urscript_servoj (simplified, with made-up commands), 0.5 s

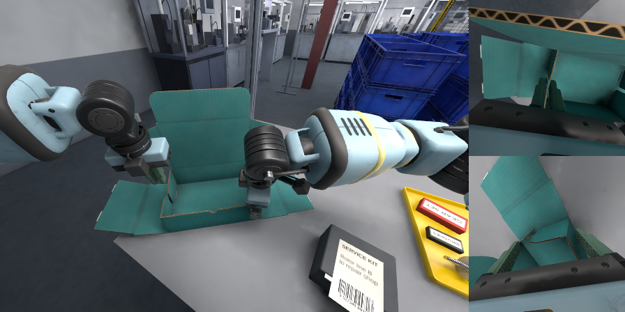R joints 128 24 -95 114 -103 88 10, 482 -60 64, 29 -4 -96, -95 15 -29, 110. L joints 142 46 -102 115 96 -83 75, 492 199 117, 14 -1 -99, 13 -99 3, 10. Torso joints 324. Base. Head 0 41. Camera 223 -1 432, 75 0 -66, 0 -100 0
right: servoj([2.2343, 0.4121, -1.6532, 1.9901, -1.7998, 1.5369, 0.1694])
right: rq_move(0)
left: servoj([2.4852, 0.8090, -1.7884, 2.0054, 1.6792, -1.4400, 1.3055])
left: rq_move(233)
set_torso([0.324])
set_base([0.000, 0.000, 0.0000])
set_head([-0.0001, 0.7220])

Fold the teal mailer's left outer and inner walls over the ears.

right: servoj([2.2200, 0.4127, -1.6571, 1.9691, -1.7803, 1.5297, 0.1468])
right: rq_move(1)
left: servoj([2.4441, 1.2389, -1.6955, 2.0854, 1.8338, -1.3912, 0.9869])
left: rq_move(255)
set_base([0.000, 0.000, -0.0004])
